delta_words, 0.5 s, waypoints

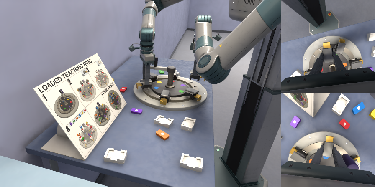R 36 463 1046, 0 100 0, -23 0 97, 38. L 311 401 1037, 0 100 -1, -38 -1 -93, 38. Base. Camera 546, 1 46 89, 100 -1 0

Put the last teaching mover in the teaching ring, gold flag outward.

R near 1 close 9 L right 13 down 54 away 77 ccw 35 close 9 B500500500
